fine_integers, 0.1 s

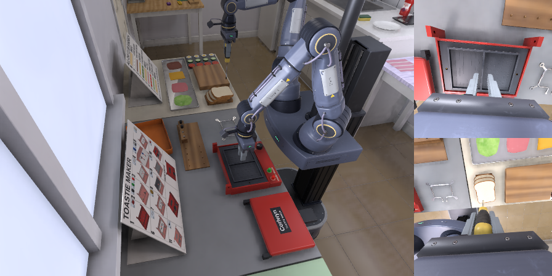R 320 -353 1110, 0 0 -100, 0 -100 0, 29. L 382 162 911, 0 0 -100, 0 -100 0, 20. Base. Camera 661 840 1691, -14 -71 -69, -98 20 -1
31950,-35329,111015,31414,-43,25,2931,38233,16154,91113,31377,51,46,2027,0,0,0

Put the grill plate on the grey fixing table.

31977,-35336,111031,31416,-42,22,34,38164,16211,89750,31390,9,32,2027,-7,-11,-3
